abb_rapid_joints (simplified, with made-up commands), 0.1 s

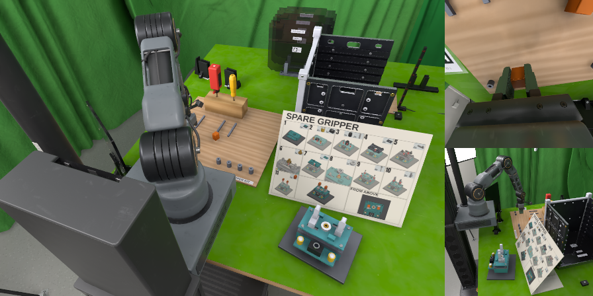R joints -29 54 105 0 21 36, 438 211 64, 1 0 -100, -11 -99 0, 22. Torso joints 592. Base. Camera -291 -300 851, 63 31 -71, 37 -93 -7
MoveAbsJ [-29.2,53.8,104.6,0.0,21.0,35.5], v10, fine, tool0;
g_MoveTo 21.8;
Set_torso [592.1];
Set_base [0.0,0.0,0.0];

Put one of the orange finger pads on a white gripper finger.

MoveAbsJ [-23.8,48.0,114.0,0.3,17.5,22.8], v400, fine, tool0;
g_MoveTo 1.4;
